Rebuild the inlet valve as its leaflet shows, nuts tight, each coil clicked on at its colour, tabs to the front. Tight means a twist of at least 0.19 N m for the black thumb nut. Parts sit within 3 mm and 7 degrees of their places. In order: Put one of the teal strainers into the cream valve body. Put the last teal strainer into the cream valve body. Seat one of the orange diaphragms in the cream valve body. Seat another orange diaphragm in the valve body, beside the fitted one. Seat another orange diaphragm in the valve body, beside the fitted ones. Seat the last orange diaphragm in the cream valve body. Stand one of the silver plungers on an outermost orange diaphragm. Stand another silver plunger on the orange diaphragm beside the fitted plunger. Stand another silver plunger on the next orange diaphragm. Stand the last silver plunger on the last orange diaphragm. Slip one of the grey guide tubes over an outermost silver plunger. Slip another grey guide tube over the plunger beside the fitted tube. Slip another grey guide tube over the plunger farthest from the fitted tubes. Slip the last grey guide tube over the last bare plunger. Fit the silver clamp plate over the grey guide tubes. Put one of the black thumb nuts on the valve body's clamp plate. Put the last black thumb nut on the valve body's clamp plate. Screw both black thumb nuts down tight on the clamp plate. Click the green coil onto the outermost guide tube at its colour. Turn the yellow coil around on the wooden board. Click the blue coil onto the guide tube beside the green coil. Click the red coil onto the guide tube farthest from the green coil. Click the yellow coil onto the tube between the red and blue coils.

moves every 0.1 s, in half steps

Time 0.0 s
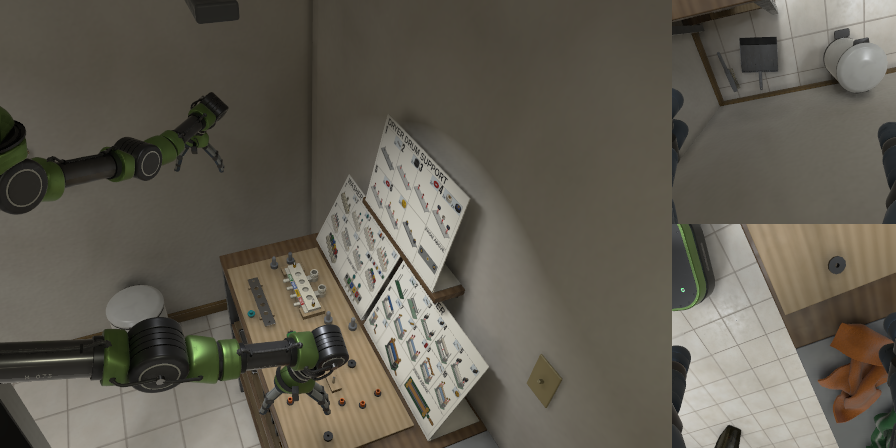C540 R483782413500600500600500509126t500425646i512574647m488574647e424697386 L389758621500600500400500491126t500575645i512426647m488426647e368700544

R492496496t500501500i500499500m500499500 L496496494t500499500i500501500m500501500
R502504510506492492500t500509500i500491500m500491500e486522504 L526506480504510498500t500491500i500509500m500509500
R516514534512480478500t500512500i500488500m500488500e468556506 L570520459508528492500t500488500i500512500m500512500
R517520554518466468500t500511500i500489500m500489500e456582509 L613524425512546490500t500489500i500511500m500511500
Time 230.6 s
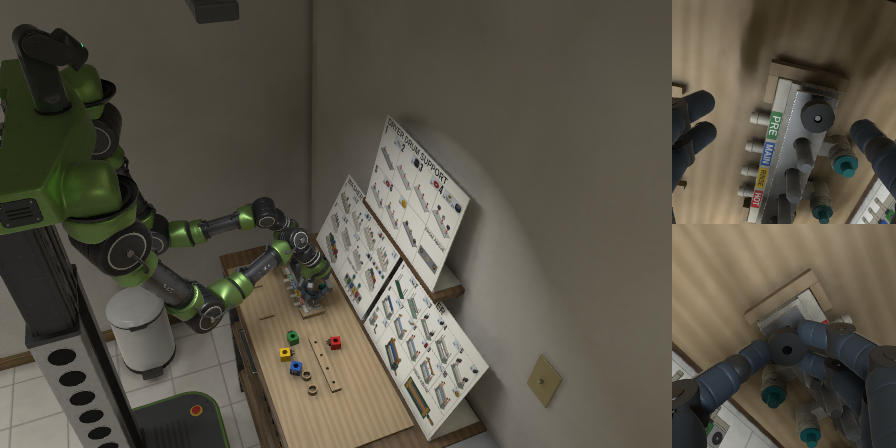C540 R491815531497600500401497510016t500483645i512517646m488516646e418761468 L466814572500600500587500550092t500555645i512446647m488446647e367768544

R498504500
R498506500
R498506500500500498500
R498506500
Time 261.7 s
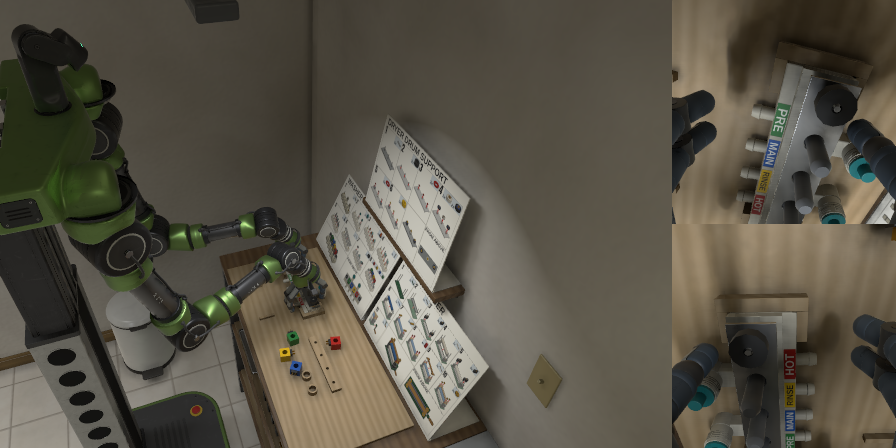C540 R484820529500600500410500455092t500445646i512554647m488554647e410765457 L468820568500600500586500551091t500553645i512446647m488446647e367767543

L490498532t500502500
L488500522
hold
hold
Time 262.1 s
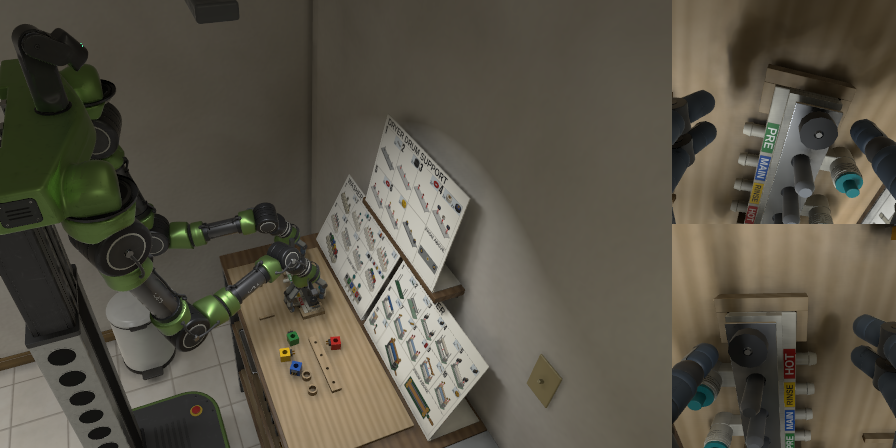C540 R484820529500600500410500455092t500445646i512554647m488554647e410765457 L466820572500600500586500551092t500555645i512446647m488446647e367767544

hold
R490498504
R480498506
R472498498
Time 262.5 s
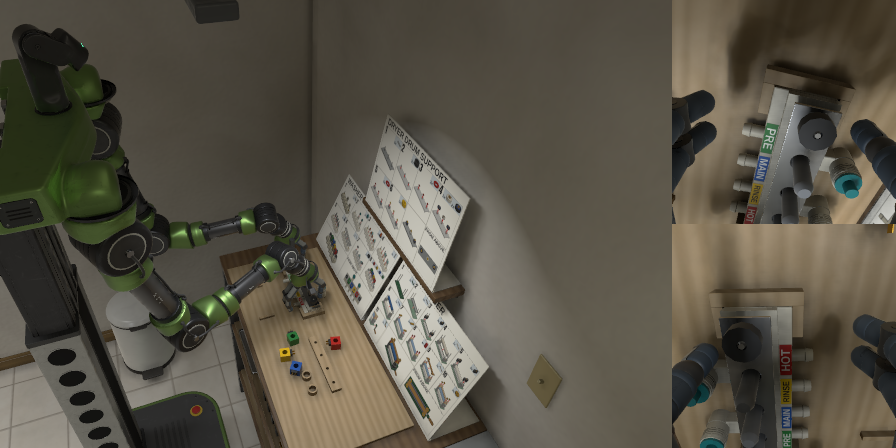C540 R483820530500600500410500455092t500445646i512554647m488554647e409766457 L467820573500600500586500551093t500555645i512446647m488446647e367767544

R474498484
R484498476
R496498474
R506498472t500503500 L498498498
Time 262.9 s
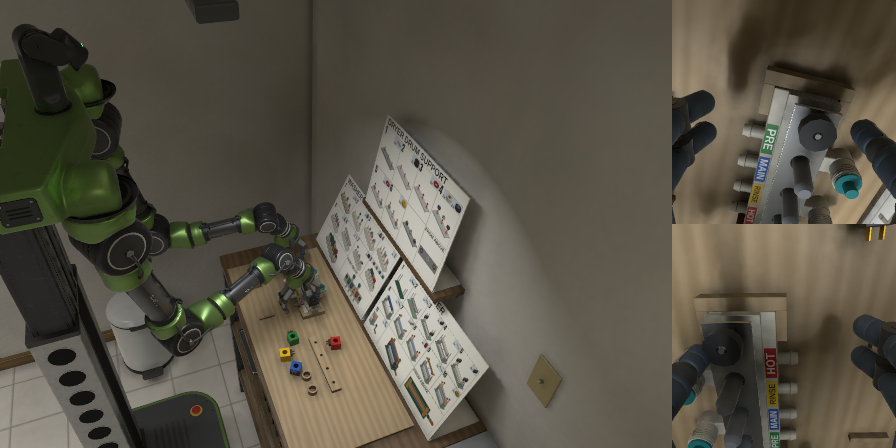C540 R480820527500600500411500455097t500440645i512554647m488554647e407767454 L466820573500600500586500551093t500555645i512446647m488446647e367767544

R508500470 L496498498
R508500470t500507501 L486498502
R508500472t500507501 L478496504
R512498482t500507501 L474498496
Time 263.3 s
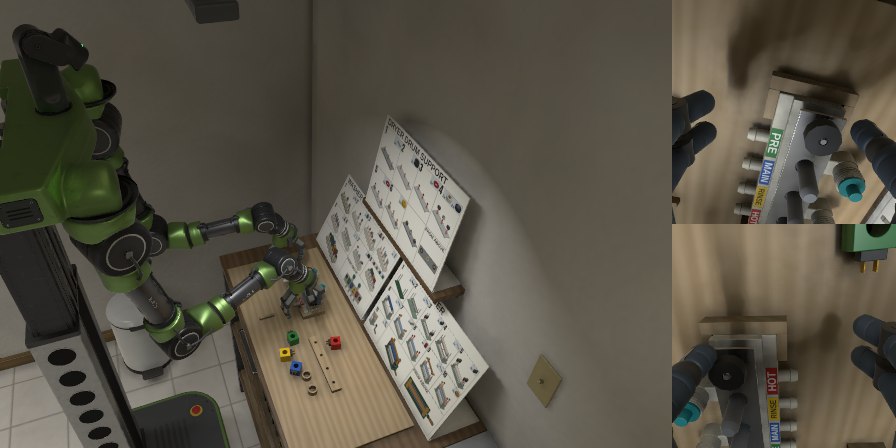C540 R482820522500600500410500455092t500445646i512554647m488554647e406767452 L464820573500600500586500551093t500555645i512446647m488446647e365768544

R518498496 L476498484
R518498514t500499500 L486500476
R514500526 L500498474
R502500534 L508500472t500496501
